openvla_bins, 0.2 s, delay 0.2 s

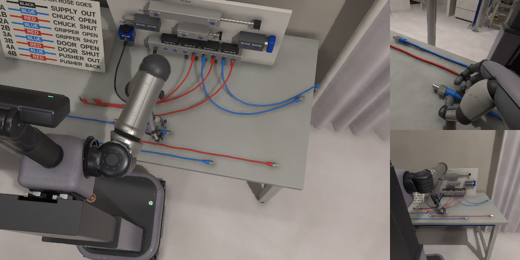R -113 7 1563, 62 34 71, -18 94 -29, 14, tips 14 21 90, 14 58 91, 6 37 62, -9 34 55. Base. Camera 2281, -2 -30 -95

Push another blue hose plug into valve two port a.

128 129 130 128 128 128 42 128 128 128 128 128 128 128 128 128 128 128 128 128 128 128
